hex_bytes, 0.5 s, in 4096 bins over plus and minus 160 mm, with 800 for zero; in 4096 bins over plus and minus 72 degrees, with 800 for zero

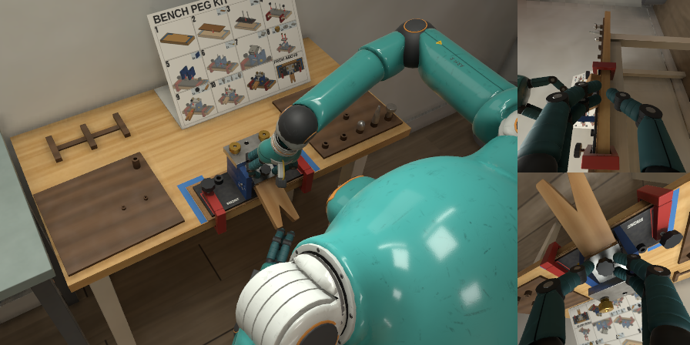R 43 840 739, -20 92 34, -98 -17 -13, 27, tips 0 -22 145, 12 21 147, -12 21 147. L 89 941 622, 31 0 95, 0 100 1, 6, tips 0 12 145, 12 -11 147, -12 -11 147. Base. Camera 934, 2 75 66, 100 -3 0

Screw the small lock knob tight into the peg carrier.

7EC8037FE7FF80318AC8A8007F4800800800800800800800800800800800800800F2C800800800800800800800800800800800800
